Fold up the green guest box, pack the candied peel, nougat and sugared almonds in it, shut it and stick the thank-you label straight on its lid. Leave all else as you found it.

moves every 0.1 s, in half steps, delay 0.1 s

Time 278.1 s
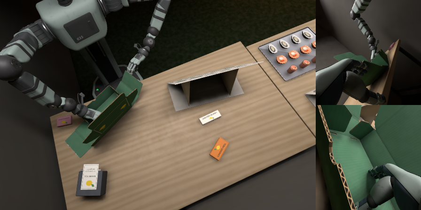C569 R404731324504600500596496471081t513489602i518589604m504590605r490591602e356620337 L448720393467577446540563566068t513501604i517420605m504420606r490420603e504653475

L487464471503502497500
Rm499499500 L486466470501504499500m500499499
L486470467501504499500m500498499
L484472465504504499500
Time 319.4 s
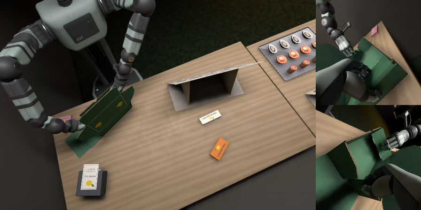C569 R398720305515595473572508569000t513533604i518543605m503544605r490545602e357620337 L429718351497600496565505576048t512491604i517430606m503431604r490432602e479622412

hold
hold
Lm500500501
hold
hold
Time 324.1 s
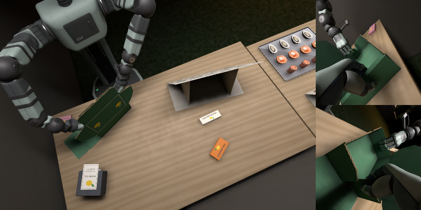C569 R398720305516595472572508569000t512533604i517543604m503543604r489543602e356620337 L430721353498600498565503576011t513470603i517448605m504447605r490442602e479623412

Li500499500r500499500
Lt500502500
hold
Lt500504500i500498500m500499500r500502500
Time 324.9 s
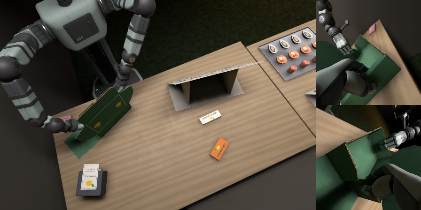C569 R398720305516595472572508569000t512533604i517543604m503544604r489543602e356620337 L430721353498600498565503576017t512474604i518444605m503443605r490443602e479623412

Lt500501500r500499500
Rt500516494i499492496m500497498r501497499 Lt501491497i500506498m500503499r500501500
Lt502481493i500511497m500506498r500503499
Lt503475488i499515495m500508497
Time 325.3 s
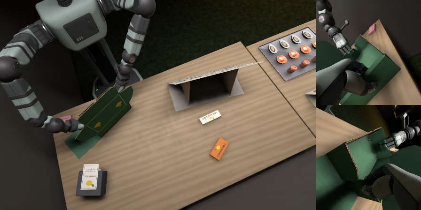C569 R398720305516595472572508569000t512532605i518542604m504543605r489543602e356620337 L430721353498600498565503576015t513472604i518444605m503444605r490444602e479623412

Lt503478490r500503499
Li499513495m500507497r500503499
Lt502483492m501507498
hold
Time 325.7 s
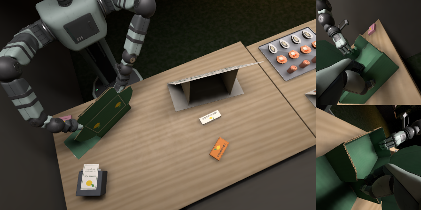C569 R399720305516595472572508569000t512532604i518543604m504543604r490542602e356620337 L430721354498600498565503576005t513465602i517448604m503447604r489446601e479623412

Lt503482492i500513496
Lt503481491
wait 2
Lt503477488i500516493m500508497r501504499
Lt505469480i500521490m500511495r501505499
Lt505468479i499522489m500512495
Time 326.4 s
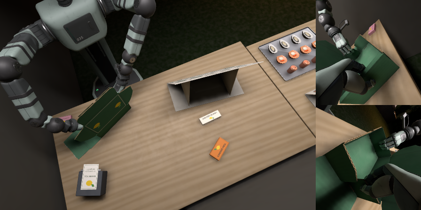C569 R399720305516595472572508569000t512532604i518543604m504543604r490542602e356620337 L430721353498600498565503576004t513465602i517449605m504448604r490447601e479623412

Lt505467479i499522489r500505498
Lr500506498
hold
Rt501515494i499490495m499498499r500498499 Lm500512494
hold
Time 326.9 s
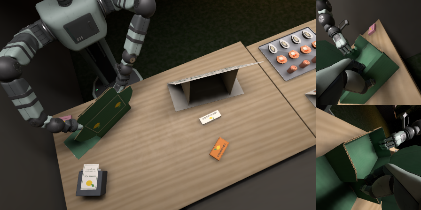C569 R398720305516595472572508569000t512532604i518543604m504543604r490542602e356620337 L430721353498600498565503576003t513465602i518450604m504449604r490448601e479623412

hold
B501504500
B506515500
B512530500
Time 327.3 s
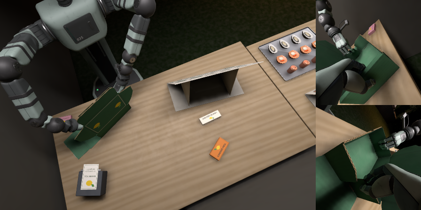C569 R399720305517595472572507568000t513532605i520542604m503543604r490542602e357620338 L431721354499600498565502576003t513465602i518450604m503449604r490448601e480623412

B516543500
B519549501
B519549501
B516542500
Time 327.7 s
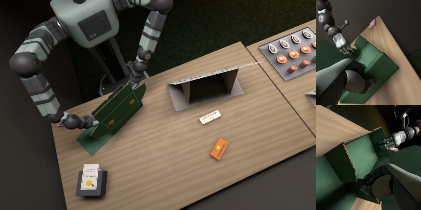C569 R420720310516595472572508569000t513532605i520543604m503543604r490542602e374620341 L451721358498600498565503576003t513465602i518450604m503449604r490448601e497624416

B511529499
B505513500
hold
hold
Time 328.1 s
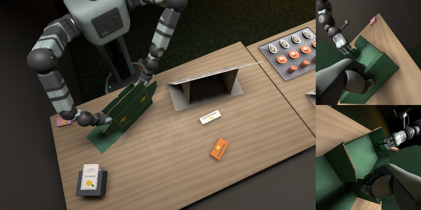C569 R431720312516595472572508568000t513532604i520543604m503543604r490542602e387620344 L462721361498600498565503576003t513465602i518450604m503449604r490448601e510623418

hold
hold
hold
hold
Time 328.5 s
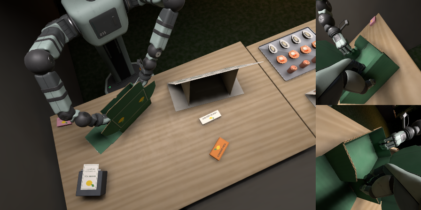C569 R429720311516595472572508569000t513532604i520543604m503543604r490542602e387620344 L461721360498600498565503576003t513465602i518450604m503449604r490448601e510623418

hold
hold
Rt500509497i498494497m500499500
Rt500501500i500499500m500499500r500499500
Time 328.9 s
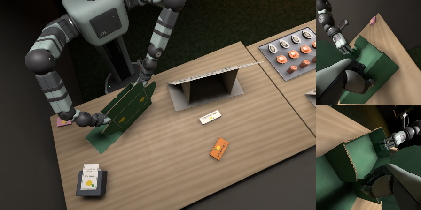C569 R429720312516595472572508569000t513531605i520543604m503543604r490542602e387620344 L461721360498600498565503576003t513465602i518450604m503449604r490448601e510623418

Rt500499500i500501500m500501500r500501500
hold
Rt500500499i500501500m500502500r500502500 Lt505468480i498522489r501506498
Rt500499500i500501500m500502500r500502500
Rt500496500i501505500m500505500r500505500
Rt500492500i500511501m500510501r500511500
Rt500490500i499513501m500513501r500514500
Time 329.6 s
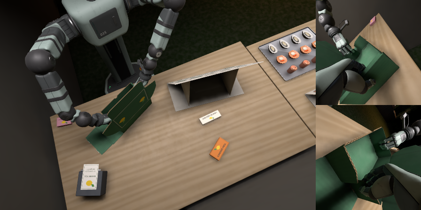C569 R429720312516595472572508569007t513528605i520546604m503547604r490546602e387620344 L461721360498600498565503576003t513465603i518450604m503449604r490448601e510623418

Ri498511501m500511501r500512500
Rr500508500
Ri498503500
hold
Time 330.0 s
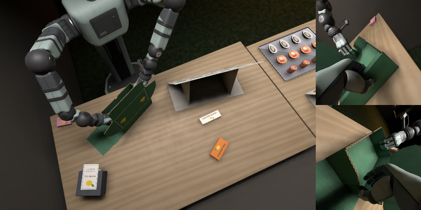C569 R429720312516595472572508569027t513519605i519558605m503559605r490559602e387620344 L461721360498600498565503576003t513465603i518450604m503449604r490449601e510623418

hold
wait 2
R499484501
R497466503
R496450504
